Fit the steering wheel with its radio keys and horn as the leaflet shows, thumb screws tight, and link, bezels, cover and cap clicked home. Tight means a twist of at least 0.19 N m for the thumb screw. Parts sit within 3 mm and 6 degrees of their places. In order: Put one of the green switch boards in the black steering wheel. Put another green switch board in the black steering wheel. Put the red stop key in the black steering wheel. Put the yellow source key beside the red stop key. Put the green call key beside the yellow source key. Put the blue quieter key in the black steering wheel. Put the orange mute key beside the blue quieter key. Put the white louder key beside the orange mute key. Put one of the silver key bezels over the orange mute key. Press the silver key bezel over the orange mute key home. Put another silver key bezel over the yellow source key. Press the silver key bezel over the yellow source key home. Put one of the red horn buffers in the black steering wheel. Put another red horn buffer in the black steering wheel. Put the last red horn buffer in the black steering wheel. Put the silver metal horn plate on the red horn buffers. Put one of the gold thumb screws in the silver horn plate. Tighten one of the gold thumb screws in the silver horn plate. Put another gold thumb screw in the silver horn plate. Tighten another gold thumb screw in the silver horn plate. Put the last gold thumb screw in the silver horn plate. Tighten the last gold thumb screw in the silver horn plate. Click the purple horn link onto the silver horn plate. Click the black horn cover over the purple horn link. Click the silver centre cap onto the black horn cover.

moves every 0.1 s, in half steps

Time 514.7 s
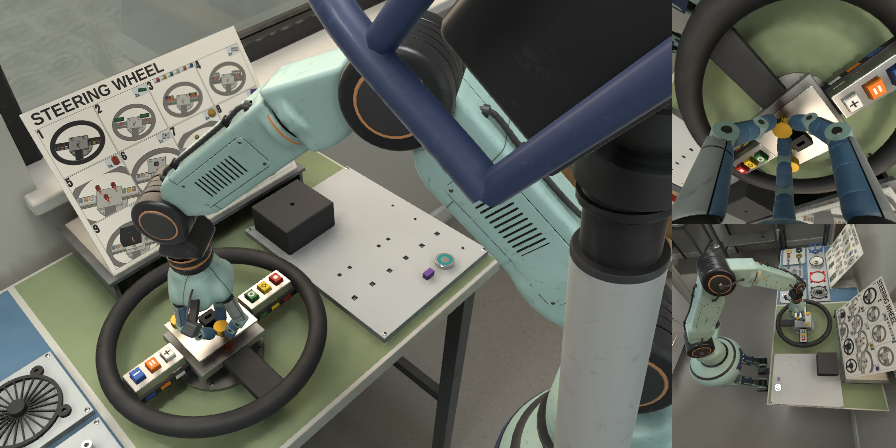C543 R445687392506600503411504546019t500482647i514508646m485509647e510575372

hold
R499498501
R500498503
hold
hold
R500502500
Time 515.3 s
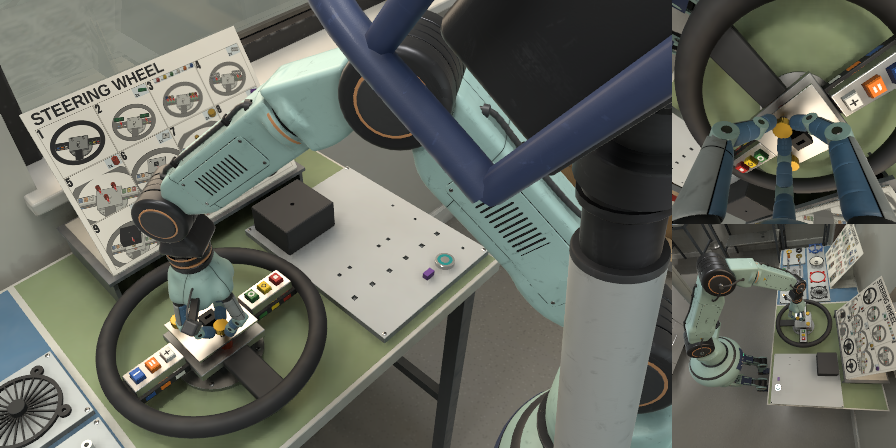C543 R445687392506600503411504546019t500482647i514508646m485509647e510575372

hold
R500502500
R500502500
R500504500
hold
R499504501i494497498m509492495
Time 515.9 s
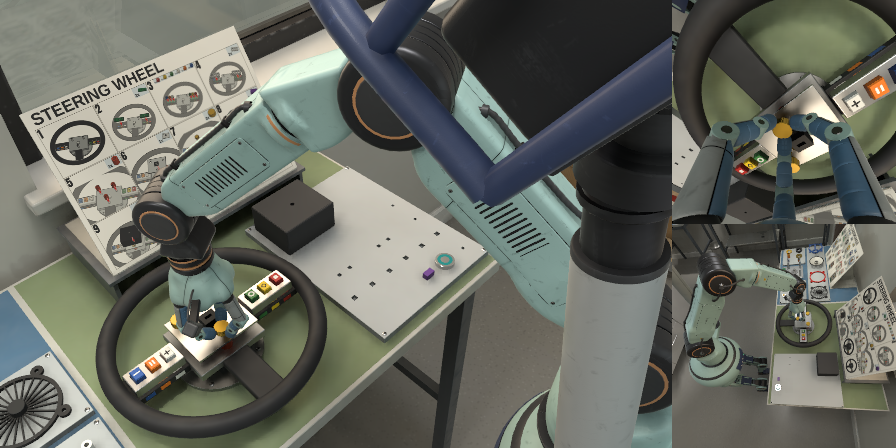C543 R445688392506600503411504546019t500482647i514508646m485509647e510575372

hold
hold
Rt500509496i492496497m510491495
Rt500510496i491495496m511491494
Ri490495496m511490494
Rt499511495
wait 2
R500502500500508500500
R500502500500518500500
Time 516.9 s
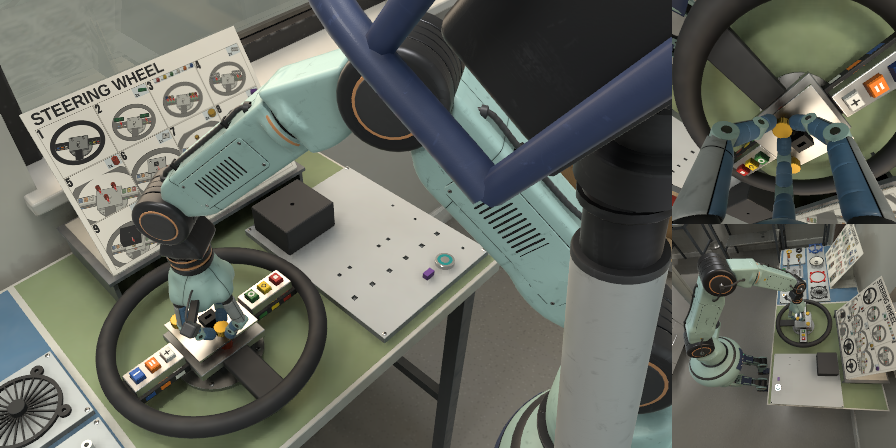C543 R445688392506600503413504550018t500482647i514507647m485509647e510575372

R499502501500526500500
R499502501500530500500
R499500501500534500500
R499500501500536500500
R500502500500536500500t499509496i493497496m509492495
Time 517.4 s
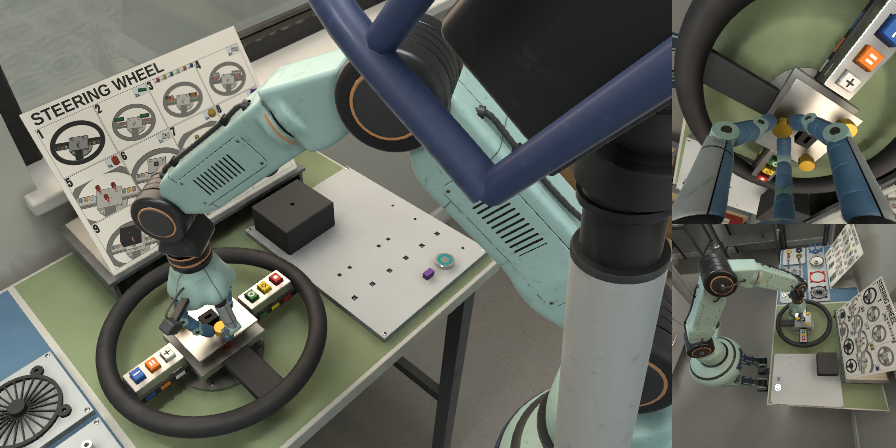C543 R445688393507600501432504573018t500482647i513507647m485509647e510576373

R500500500500536500500t499510496i492496496m510491494
R499500501500532500500i493496497m509492495
R499502501500528500500t500508497i495497498m508493496
R500500500500522500500m508493495
R500502500500516500500t500509496i493497497m509492495
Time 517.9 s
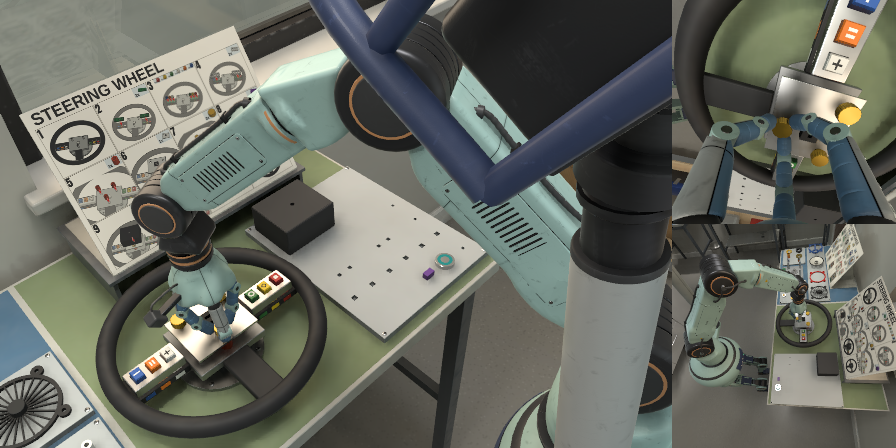C543 R445688393507600499454504589019t500482647i514508647m485509647e510576373

Ri494498497m508492495
Ri494497497m509492495
Rt500510496i492496497m510491495
Ri491496496m511491494
Rt499510495i491495495m511490493
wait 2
Rt500505498i495498498m505495497
Rt500500501i500500501m500500501
Rt500498500i502501500m498501500
Rt500497500i503502500m497502500
hold
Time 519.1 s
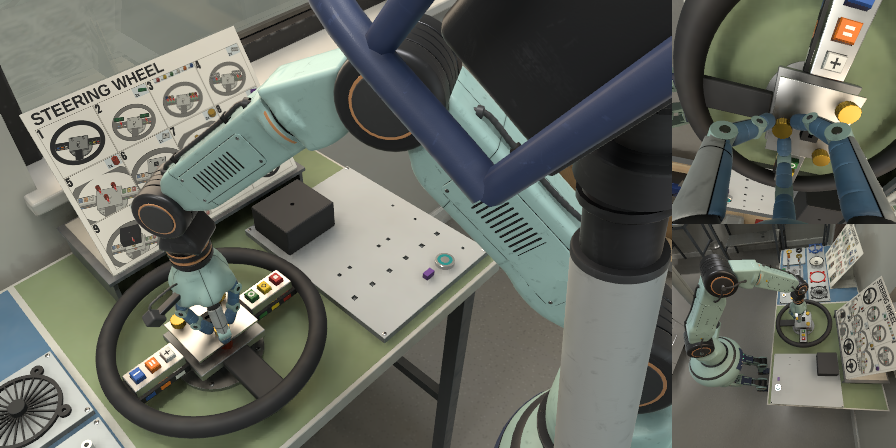C543 R445688393507600499455504589022t500480647i515508647m483510648e509576373

Rt500498500
Rt500501500i503502500
Rt500501500i502501500
hold
Rm500499500
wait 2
R500498500500498503500
R503496500501494504500
R504496499501492507500
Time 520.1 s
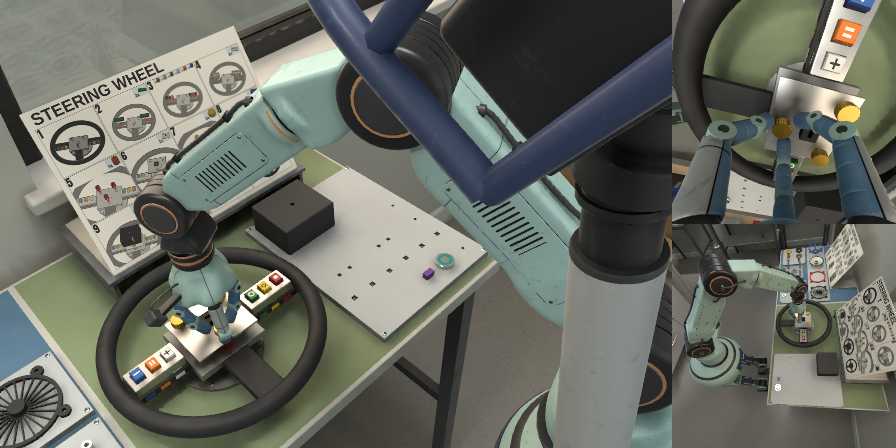C543 R445688393505600500453503588027t500479647i518511647m481510647e510575373

R504496499501492507500
R503496500501492507500
R501498499500494506500
R500498500500496503500
hold
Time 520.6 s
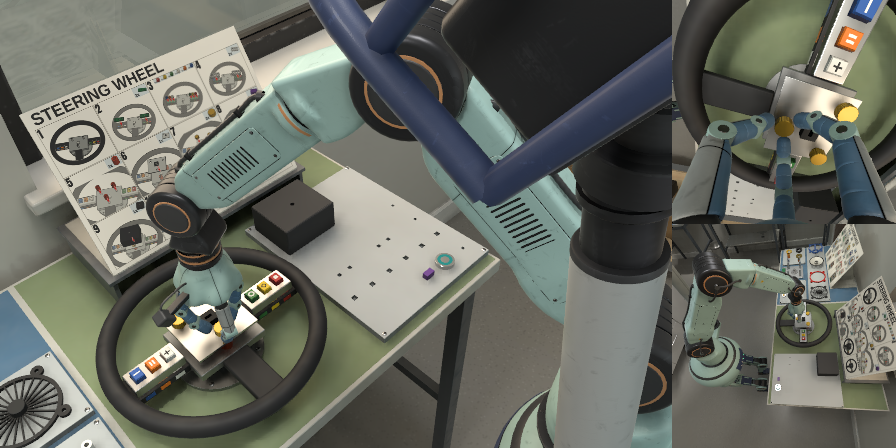C543 R446687392500600500448500585027t500479647i518511647m481510647e513573373

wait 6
R501502499
hold
R500500500
hold
hold
Rt500505500i495497500m506497500
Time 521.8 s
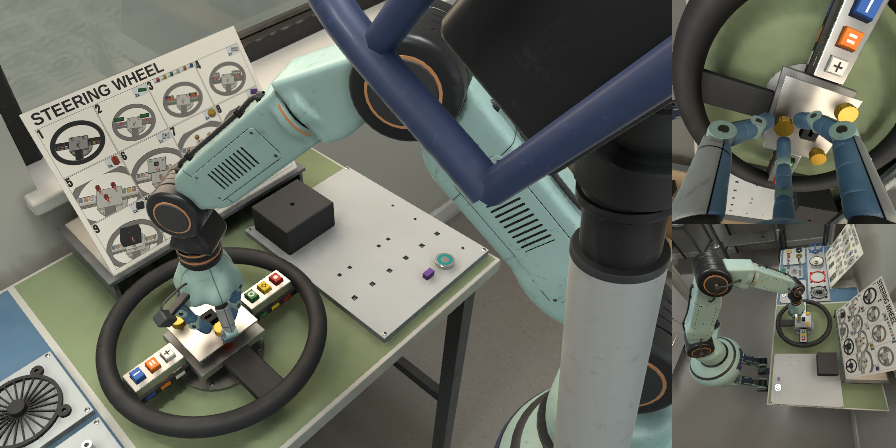C543 R446687392500600500448500585026t500479647i518510647m481510647e513573373

hold
Rt500505500i495497500m506497499
Rt500502499i497498498m504498498
Rt500505497i493496496m508496496
Rt500508496i489494494m511493494
Rm511494494
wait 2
R500500500500518500500
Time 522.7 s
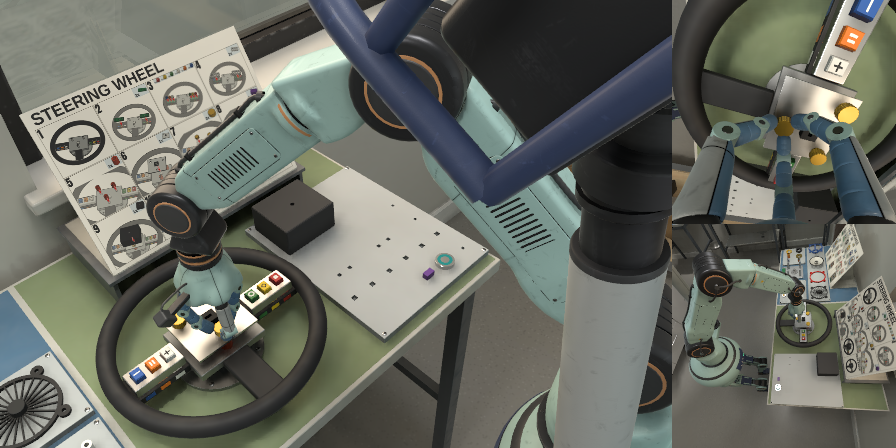C543 R446687393500600500448500585019t500483647i515509647m485508647e513573373

R500500500500536500500
R500498500500556500500
R500498500500570500500
R500498500500576500500
R500498500500580500500
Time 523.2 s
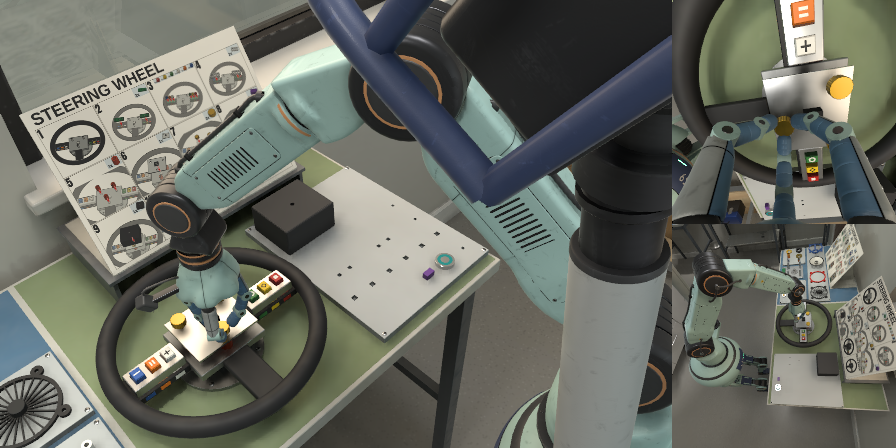C543 R446687393500600500499500600019t500483647i516508647m485509647e513573373

R500500500500580500500
R500500500501582501500
R500498500501580501500
R500498500500580500500m509493495
R500498500500580500500
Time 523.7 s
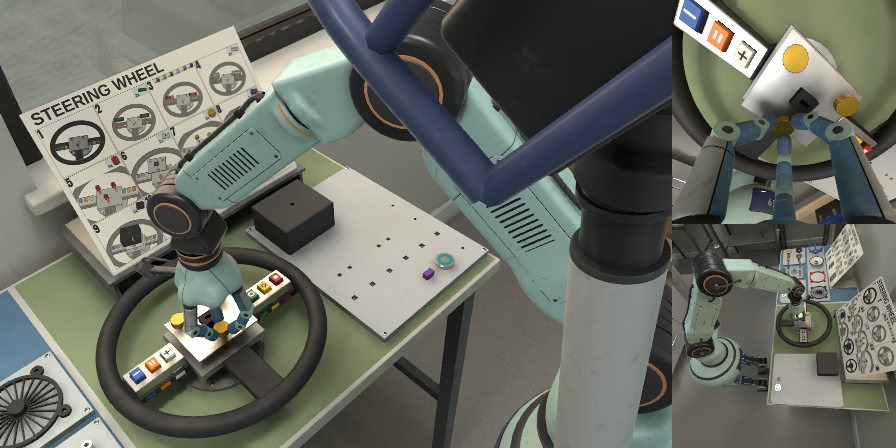C543 R446687392500600500567500574019t500483647i516508647m485509647e513573373

R500498500500580500500
R500498500500580500500
R500498500500578500500
R500498500500564500500
R500498500500546500500
